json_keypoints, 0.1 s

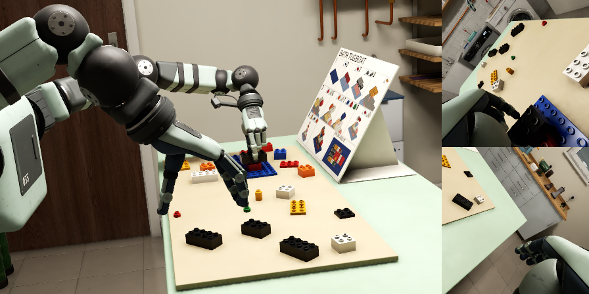R 464 -371 214, 0 0 -100, 98 21 0, 81, tips 13 -10 103, 18 89 104, 3 89 105, -11 90 102. L 572 349 60, 0 -2 -100, -14 99 -2, 28, tips 12 -11 105, 13 -67 106, 5 -36 60, -8 -34 53. Base. Camera 496 -1109 490, 0 96 -27, 100 -2 -8
{"right": {"points": [463.8, -371.0, 334.4, 414.3, -381.4, 214.5, 512.7, -360.4, 214.3], "thumb": [12.6, -10.3, 103.3], "index": [17.7, 89.0, 104.3], "middle": [3.3, 89.5, 105.3], "ring": [-10.5, 89.9, 102.2]}, "left": {"points": [572.4, 351.3, 180.1, 569.1, 372.7, 59.6, 575.7, 324.9, 60.6], "thumb": [12.2, -10.5, 104.7], "index": [12.8, -66.7, 105.7], "middle": [5.3, -36.1, 59.5], "ring": [-8.5, -33.8, 52.6]}, "base": [0.0, 0.0, 0.000]}

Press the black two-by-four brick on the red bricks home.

{"right": {"points": [463.8, -371.2, 334.4, 414.3, -381.4, 214.5, 512.7, -360.4, 214.3]}, "left": {"points": [572.4, 351.2, 180.3, 569.1, 372.9, 59.8, 575.7, 324.6, 60.8], "thumb": [12.4, -10.2, 104.7], "index": [12.8, -67.6, 105.7], "middle": [5.2, -36.2, 61.2], "ring": [-8.5, -33.9, 54.9]}, "base": [0.0, 0.1, 0.000]}
